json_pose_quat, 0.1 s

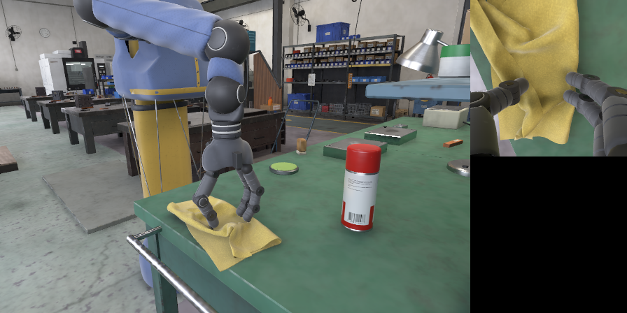R 967 -442 873, 1 1 -100, 23 97 1, 54, tips 0 -41 176, 15 35 178, -15 35 178. Camera 1411 -822 1175, -72 64 -28, 67 74 -3
{"arm": {"position": [0.967, -0.442, 0.873], "rotation": [0.003, 0.113, 0.994, 0.003], "gripper": 0.054, "thumb": [0.000, -0.041, 0.176], "index": [0.015, 0.035, 0.178], "middle": [-0.015, 0.035, 0.178]}}

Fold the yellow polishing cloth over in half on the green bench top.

{"arm": {"position": [0.965, -0.447, 0.872], "rotation": [0.003, 0.114, 0.993, 0.004], "gripper": 0.048, "thumb": [0.000, -0.036, 0.175], "index": [0.015, 0.030, 0.177], "middle": [-0.015, 0.030, 0.177]}}
